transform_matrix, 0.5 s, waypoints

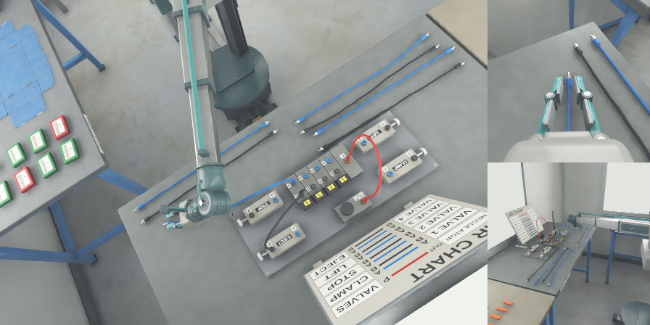R 795 -525 40, -32 -72 -62, -92 40 0, 21. Base. Camera 1158 -243 1066, -36 1 -93, 51 84 -19
matrix: -0.246 -0.916 -0.316 0.795 -0.564 0.400 -0.722 -0.525 0.788 0.000 -0.616 0.040; gripper: 0.021
base: 0.000 0.000 0.000

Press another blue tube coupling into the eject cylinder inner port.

matrix: -0.245 -0.917 -0.315 0.788 -0.565 0.399 -0.722 -0.541 0.788 0.001 -0.616 0.018
